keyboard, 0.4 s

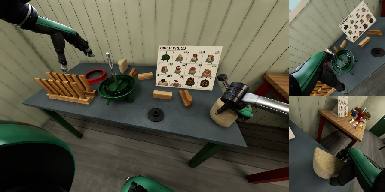R 390 434 292, 0 98 21, 100 0 -2, 75, tips 15 2 124, 21 92 126, 4 91 125, -13 92 122, -27 91 109. L -251 143 349, 0 100 0, -39 0 -92, 96, tips 15 12 123, 21 -106 124, 4 -106 125, -13 -107 122, -28 -104 102. Base. Camera 517, -5 70 71, 100 7 0

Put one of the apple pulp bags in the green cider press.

R> x23 thumb 0 14 0 index 0 -11 0 middle 0 -12 0 ring 0 -11 0 little 1 -14 1
